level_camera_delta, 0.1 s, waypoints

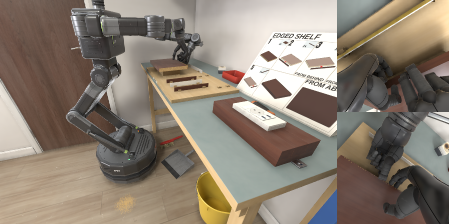R 60 205 1134, -47 88 -7, 85 47 25, 44, tips 15 18 124, 24 76 125, 6 76 125, -10 41 66, -21 39 59. L 62 230 1180, -88 21 -42, -19 -98 -10, 12, tips 17 -27 106, 18 -66 108, 7 -43 74, -10 -40 66, -22 -39 60. Base. Camera 1147, -1 49 87, 100 3 0

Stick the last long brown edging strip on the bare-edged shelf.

R502493502500500500497t500500500i500498500m500496499r500500500l500500500 L506498504499500499501t500500500i500500500m500500500r500500500l501500499 B500500499
